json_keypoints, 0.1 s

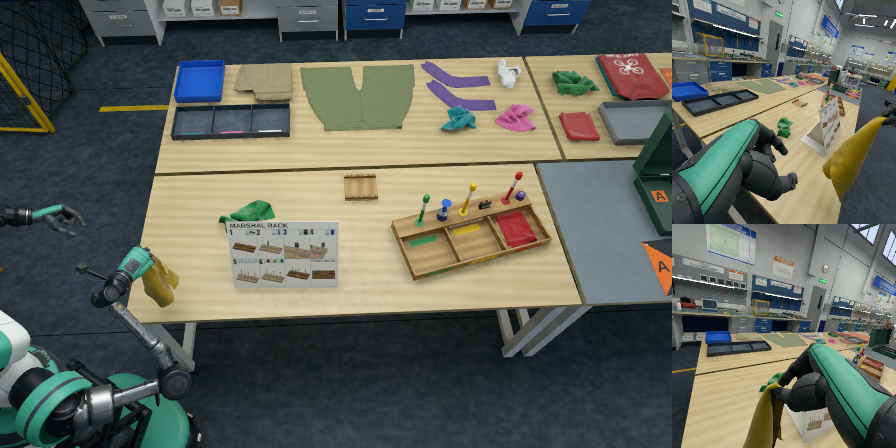R 512 -81 417, 45 46 -77, 89 -20 41, 0, tips 14 38 125, 17 51 126, 6 45 63, -10 43 56, -22 42 50. L 481 205 369, 4 -77 -64, -99 4 -11, 17, tips 15 -25 124, 15 -69 126, 6 -43 74, -10 -41 66, -21 -39 59. Base. Camera 209 -982 1725, 46 27 -84, 51 -86 0
{"right": {"points": [458.1, -136.7, 508.5, 503.1, -79.5, 412.5, 520.9, -83.5, 420.6], "thumb": [14.1, 38.4, 125.1], "index": [16.9, 51.0, 125.5], "middle": [6.0, 45.0, 62.6], "ring": [-10.4, 42.9, 55.8], "little": [-21.9, 41.8, 50.4]}, "left": {"points": [476.1, 297.4, 445.0, 462.5, 205.6, 366.7, 498.8, 204.2, 370.6], "thumb": [14.7, -24.6, 124.3], "index": [15.5, -68.9, 125.5], "middle": [6.1, -43.4, 74.3], "ring": [-10.0, -40.5, 66.2], "little": [-20.9, -39.5, 59.3]}, "base": [0.0, 0.0, 0.000]}

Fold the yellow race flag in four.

{"right": {"points": [458.6, -135.6, 508.5, 503.5, -78.5, 412.5, 521.4, -82.4, 420.6], "thumb": [20.1, 78.1, 103.6], "index": [24.8, 13.2, 101.5], "middle": [6.0, 44.8, 63.2], "ring": [-10.6, 43.0, 55.8], "little": [-21.2, 41.2, 50.9]}, "left": {"points": [476.4, 298.4, 444.6, 462.7, 206.6, 366.3, 499.3, 205.1, 370.3], "thumb": [14.8, -23.9, 124.3], "index": [15.4, -69.1, 125.5], "middle": [6.1, -43.3, 74.3], "little": [-21.2, -39.5, 59.1]}, "base": [16.6, 55.7, -0.086]}
